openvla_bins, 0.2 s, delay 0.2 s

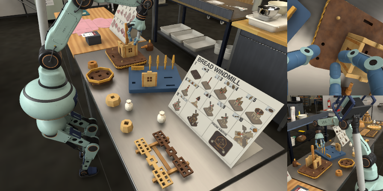R -65 -360 1287, -31 70 64, -29 -71 64, 25, tips 0 -34 146, 12 7 146, -11 7 147. Base. Camera 690, 0 -79 -61

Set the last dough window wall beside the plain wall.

144 150 95 131 135 133 44 128 128 128 128 128 128 128 128 128 128 128 128
